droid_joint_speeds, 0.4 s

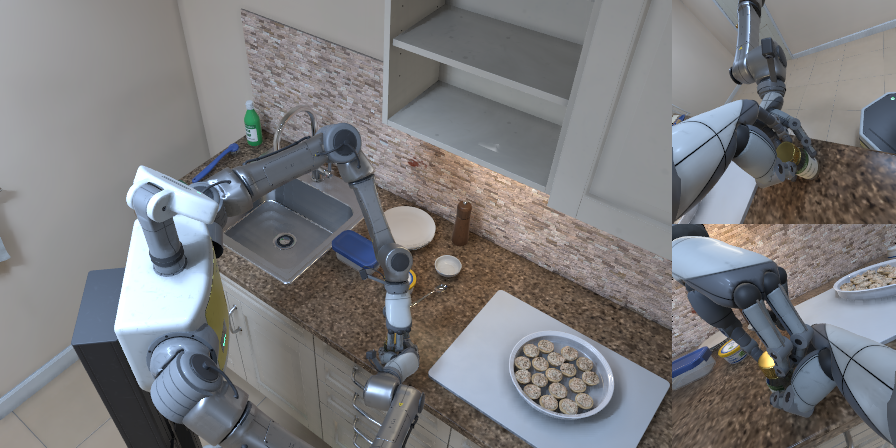R joints 47 30 -74 81 -131 8 -104, 545 119 50, -19 82 -55, 98 22 0, 35, tips 14 20 133, 26 69 135, 6 73 135, -12 68 131. L joints 88 49 -130 98 -11 16 79, 542 114 97, 0 5 -100, 1 100 5, 27, tips 15 -28 134, 26 -71 135, 6 -72 134, -11 -46 61. Torso joints 925. Camera 335 -896 1527, 5 72 -70, 99 -10 -3

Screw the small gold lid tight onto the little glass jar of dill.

[-0.01, 0.00, 0.01, 0.00, 0.01, 0.01, -0.02, 0.80, 0.000, 0.000, 0.000, 0.000, 0.003, 0.000, 0.000, 0.000, 0.000, 0.000, 0.000, 0.000, -0.01, -0.43, 0.09, -0.81, -0.44, 1.48, -0.91, 0.88, 0.000, 0.000, 0.000, 0.000, 0.000, 0.000, 0.000, 0.000, 0.000, 0.000, 0.000, 0.000, 0.000]
